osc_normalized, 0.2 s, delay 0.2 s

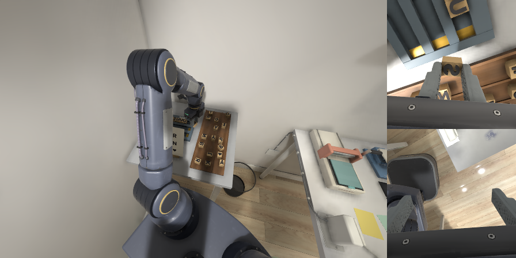R 296 -420 1234, 0 0 -100, 0 -100 0, 110. L 458 348 878, 0 0 -100, 100 -8 0, 27. Base. Head 36 52. Camera 33 44 1483, 50 36 -79, 59 -81 0

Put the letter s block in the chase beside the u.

[0.000, 0.000, 0.000, 0.000, 0.000, 0.000, -1.00, 0.032, 0.098, -0.006, 0.006, -0.008, 0.214, 0.60, 0.000, 0.000, 0.000, 0.000, 0.000]
